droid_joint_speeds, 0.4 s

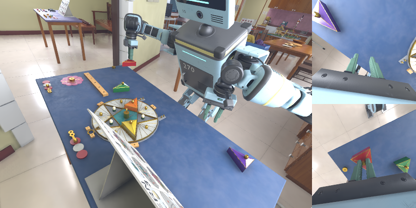R joints 124 81 -77 132 -79 102 63, 361 -359 129, 0 0 -100, 19 98 0, 13. L joints 119 71 -75 132 -82 100 -89, 381 307 109, 0 0 -100, 49 -87 0, 34. Torso joints 346. Base. Camera 910 498 495, -58 -57 -58, -76 63 14

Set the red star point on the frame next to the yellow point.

[0.00, 0.00, 0.00, 0.00, 0.00, 0.00, 0.01, 1.00, 0.00, 0.01, 0.00, 0.00, 0.00, 0.00, 0.00, 0.69, 0.000, 0.111, 0.043, 0.000]
